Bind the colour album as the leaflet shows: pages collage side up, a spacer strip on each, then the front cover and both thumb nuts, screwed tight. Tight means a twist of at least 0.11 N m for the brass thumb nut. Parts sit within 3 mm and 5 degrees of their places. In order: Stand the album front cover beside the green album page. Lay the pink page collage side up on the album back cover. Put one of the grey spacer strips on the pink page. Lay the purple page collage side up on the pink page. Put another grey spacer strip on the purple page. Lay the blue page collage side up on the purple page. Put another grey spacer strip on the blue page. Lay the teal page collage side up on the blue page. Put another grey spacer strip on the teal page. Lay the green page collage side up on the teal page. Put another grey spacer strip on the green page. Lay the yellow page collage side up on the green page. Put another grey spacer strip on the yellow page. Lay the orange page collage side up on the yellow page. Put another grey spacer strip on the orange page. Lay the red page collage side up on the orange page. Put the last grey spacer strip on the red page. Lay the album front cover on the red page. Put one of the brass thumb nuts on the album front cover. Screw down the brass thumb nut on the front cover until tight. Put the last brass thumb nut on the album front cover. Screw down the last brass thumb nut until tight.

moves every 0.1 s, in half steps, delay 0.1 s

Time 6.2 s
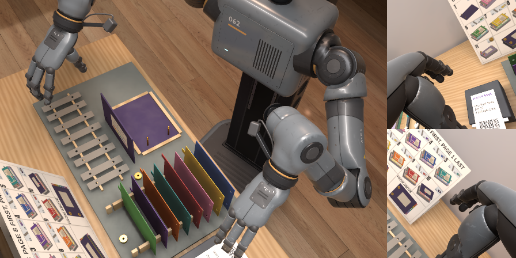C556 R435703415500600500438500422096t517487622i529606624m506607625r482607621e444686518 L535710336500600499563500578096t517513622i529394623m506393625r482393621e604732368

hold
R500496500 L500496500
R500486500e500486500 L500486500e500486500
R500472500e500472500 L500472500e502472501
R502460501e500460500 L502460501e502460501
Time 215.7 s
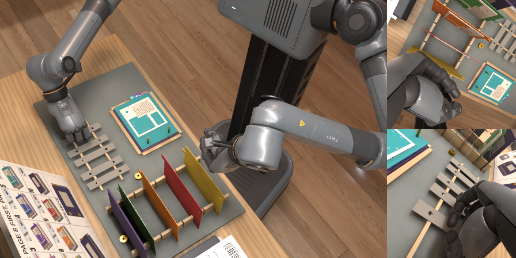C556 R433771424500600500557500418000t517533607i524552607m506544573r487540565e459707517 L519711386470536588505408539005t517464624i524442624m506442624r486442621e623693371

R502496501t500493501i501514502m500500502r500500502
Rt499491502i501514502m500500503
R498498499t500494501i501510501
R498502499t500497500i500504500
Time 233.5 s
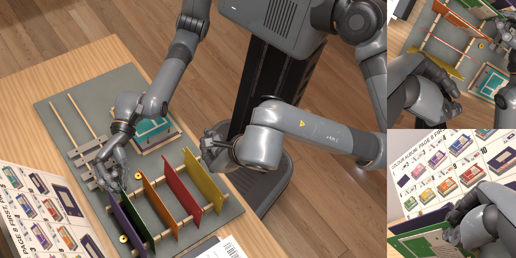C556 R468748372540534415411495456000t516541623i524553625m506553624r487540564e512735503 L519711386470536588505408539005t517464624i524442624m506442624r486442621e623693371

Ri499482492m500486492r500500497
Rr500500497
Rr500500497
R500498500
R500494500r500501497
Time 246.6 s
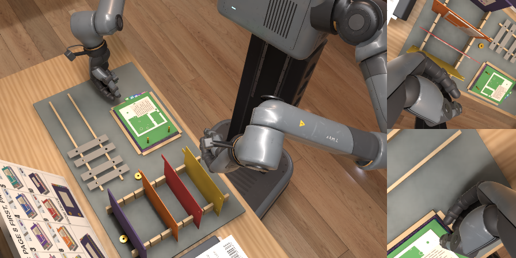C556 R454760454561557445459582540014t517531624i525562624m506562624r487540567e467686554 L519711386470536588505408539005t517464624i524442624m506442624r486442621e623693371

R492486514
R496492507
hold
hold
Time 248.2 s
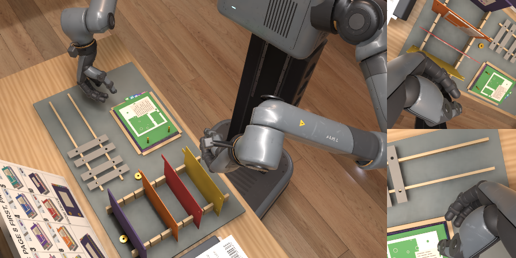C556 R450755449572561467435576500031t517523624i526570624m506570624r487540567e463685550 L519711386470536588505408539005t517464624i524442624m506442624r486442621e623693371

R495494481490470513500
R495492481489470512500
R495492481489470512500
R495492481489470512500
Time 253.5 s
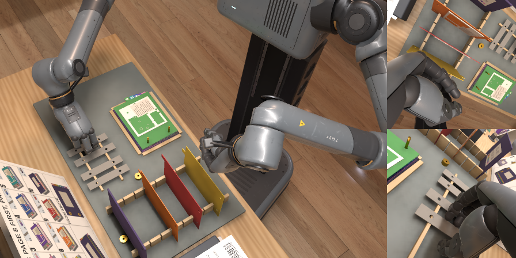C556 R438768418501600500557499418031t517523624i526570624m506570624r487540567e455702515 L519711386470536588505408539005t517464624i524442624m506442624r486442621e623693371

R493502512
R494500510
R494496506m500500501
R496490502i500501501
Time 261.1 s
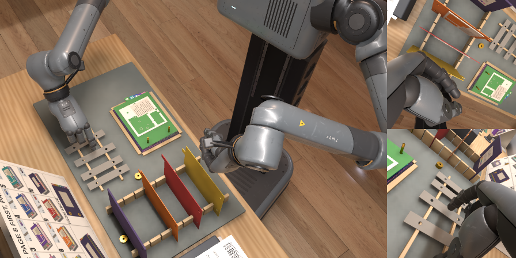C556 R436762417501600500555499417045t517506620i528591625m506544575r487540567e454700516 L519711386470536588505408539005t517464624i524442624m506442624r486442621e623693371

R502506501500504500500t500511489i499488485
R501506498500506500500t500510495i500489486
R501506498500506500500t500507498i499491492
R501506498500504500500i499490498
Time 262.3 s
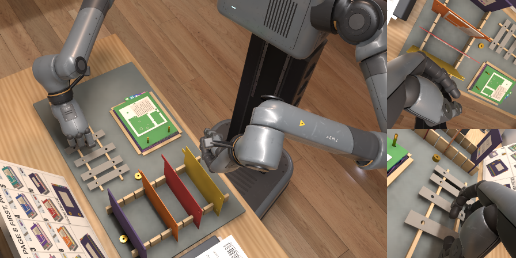C556 R437767417500600500548500412016t518523607i526568609m506544575r487540567e456702517 L519711386470536588505408539005t517464624i524442624m506442624r486442621e623693371

R501516498
R502514501
R499510502
R499508502
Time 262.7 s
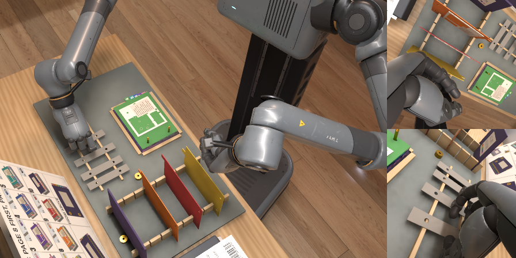C556 R437770417500600499548499412015t518524607i526568609m506544575r487540567e456703516 L519711386470536588505408539005t517464624i524442624m506442624r486442621e623693371

R500506500
R500504500
R500504500
hold
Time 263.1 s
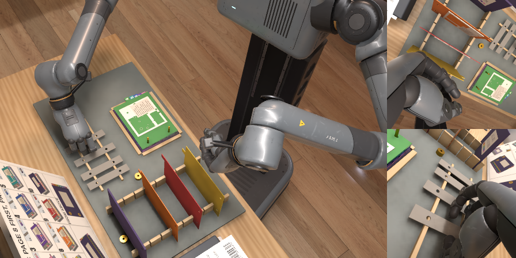C556 R437772417500600499548499412015t518524607i526568609m506544575r487540567e456703516 L519711386470536588505408539005t517464624i524442624m506442624r486442621e623693371

hold
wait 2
Rt500505500i500495500
hold
Ri500495500
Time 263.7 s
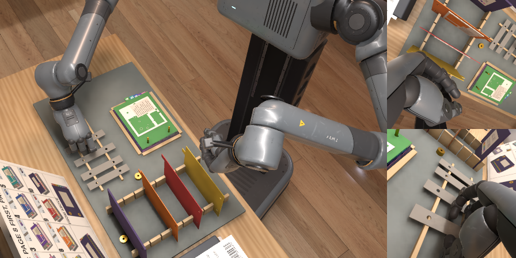C556 R437772417500600499548499412012t518527608i526565609m506544575r487540567e456704516 L519711386470536588505408539005t517464624i524442624m506442624r486442621e623693371

Ri500495500
Rt500501500i500495500
Rt500500499i500497498
Rt500501499m500500498r500500498
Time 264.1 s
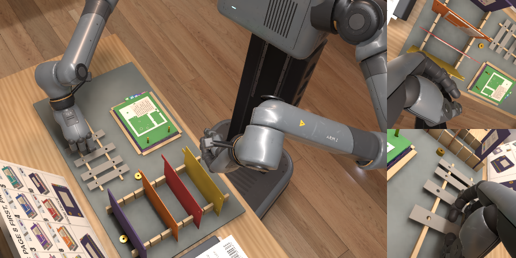C556 R437772417500600499548499412008t517528608i525561609m506544575r487540567e456704516 L519711386470536588505408539005t517464624i524442624m506442624r486442621e623693371

Rt501505498i500496498m500500497r500500497
Rt500504499m500500497
Rm500500497r500501498
hold
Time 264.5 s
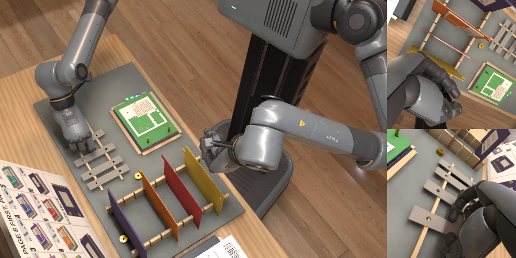C556 R437772417500600499548499412007t517529607i525560609m506544571r487540563e456704516 L519711386470536588505408539005t517464624i524442624m506442624r486442621e623693371

hold
hold
R499500502
hold
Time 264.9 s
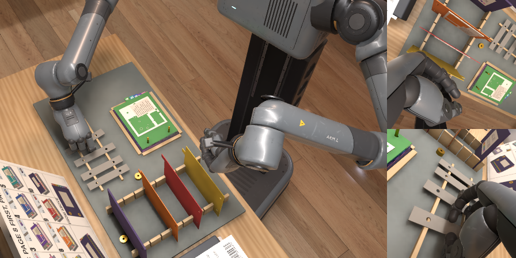C556 R437772417500600500548500412007t517529607i525560609m506544570r487541563e456704516 L519711386470536588505408539005t517464624i524442624m506442624r486442621e623693371

R500498500
R500496500
R500494500
R500494500t501504499r500500499
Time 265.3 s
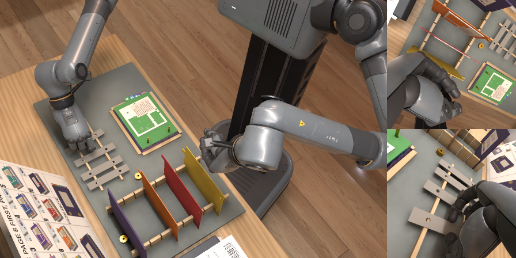C556 R437771417500600500548500412006t517529607i525560609m506544570r487541563e456703516 L519711386470536588505408539005t517464624i524442624m506442624r486442621e623693371

R500492500
R500490500
R500488500
R500488500
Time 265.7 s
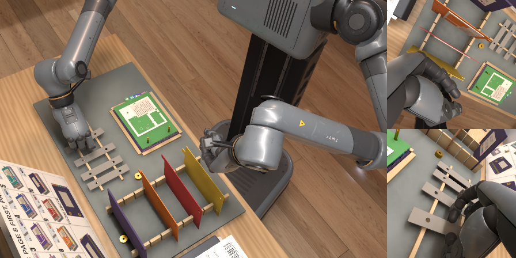C556 R437769417500600500548500412006t517529608i525560609m506544570r487541562e456703516 L519711386470536588505408539005t517464624i524442624m506442624r486442621e623693371

R502492501
R502496501
R500498500
hold
hold
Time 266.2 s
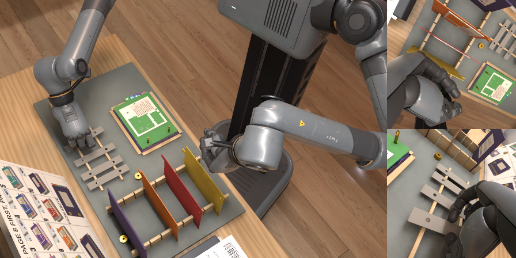C556 R437768417500600500548500412006t517529608i525560609m506544570r487541562e456702517 L519711386470536588505408539005t517464624i524442624m506442624r486442621e623693371

hold
R500498500
R500494500
R502488501
R503482502t502505498i500496499e492488507
R507472504
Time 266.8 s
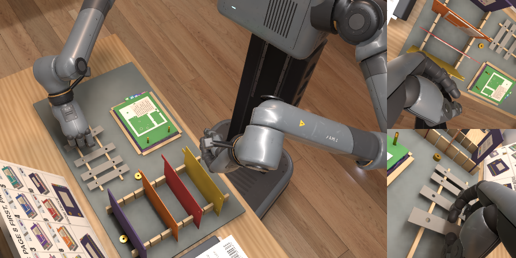C556 R437767417500600499548499412006t517529608i525560609m506544570r487541562e455702517 L519711386470536588505408539005t517464624i524442624m506442624r486442621e623693371

R513464505
R527466509501502498500
R542472510
R559482506503504499500
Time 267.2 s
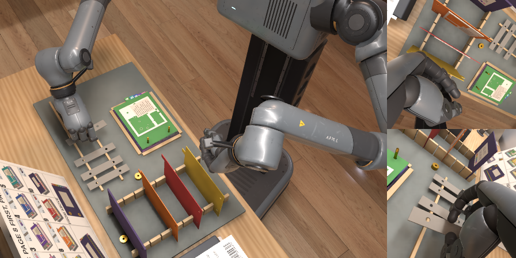C556 R441759418501600500547500412006t517529608i525560610m506544570r487541562e454698522 L519711386470536588505408539005t517464624i524442624m506442624r486442621e623693371

R574492503503506499500
R582496501503506499500
R586498503502506501500
R588500504500506500500
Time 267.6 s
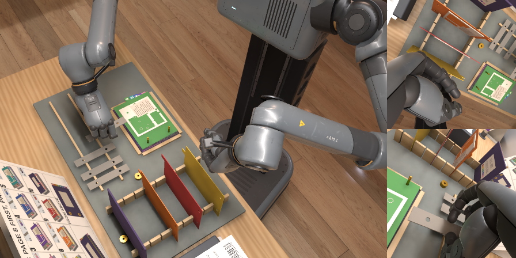C556 R457757419500600502543501410006t517529608i525560610m506544570r487541562e457699527 L519711386470536588505408539005t517464624i524442624m506442624r486442621e623693371

R589502505501506498500
R588502504503506499500
R583502503503506499500
R571504504
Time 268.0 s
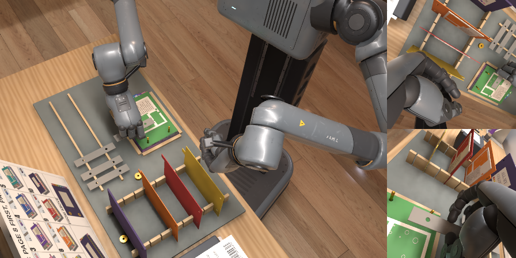C556 R474758420501600503539502408006t517529608i525560610m506544570r487541562e460703528 L519711386470536588505408539005t517464624i524442624m506442624r486442621e623693371

R559508506500504500500
R539512508
R522516510
R512514507
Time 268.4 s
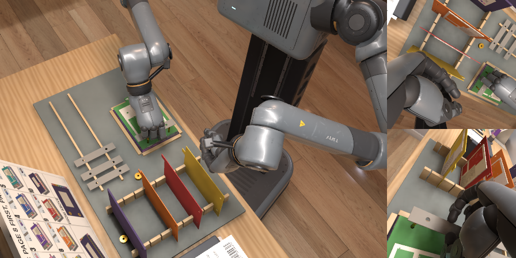C556 R487759421501600503537503407006t517529608i525560610m506544570r487541562e464708529 L519711386470536588505408539005t517464624i524442624m506442624r486442621e623693371

R506510501
hold
hold
hold
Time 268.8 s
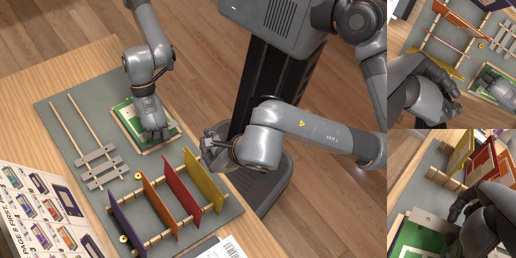C556 R489761422501600503537503407006t517529608i525560610m506544570r487541562e465709530 L519711386470536588505408539005t517464624i524442624m506442624r486442621e623693371

R499502502500498500500
R497504501
R497506501501496498500
R499506502
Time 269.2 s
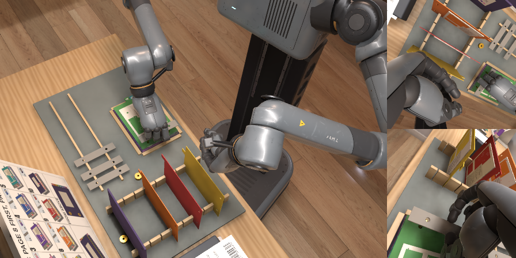C556 R488762422501600503538503407006t517529608i525560610m506544570r487541562e465709530 L519711386470536588505408539005t517464624i524442624m506442624r486442621e623693371

R500504500
hold
hold
hold
R500500500
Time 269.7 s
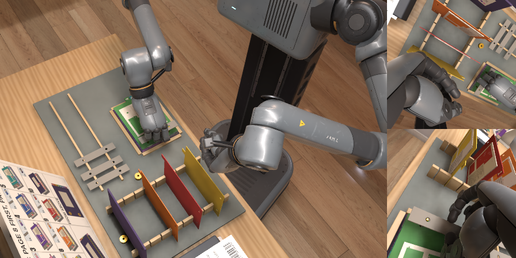C556 R488763422501600503539503408006t517529608i525560610m506544570r487541562e465708529 L519711386470536588505408539005t517464624i524442624m506442624r486442621e623693371

R500502500
R500504500
R502504501
R502504501
R500504500
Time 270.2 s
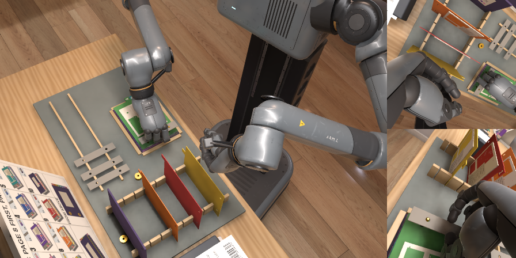C556 R488764422501600503539503408006t517529608i525560610m506544570r487541562e465709529 L519711386470536588505408539005t517464624i524442624m506442624r486442621e623693371

R498504499
hold
R499502502
hold
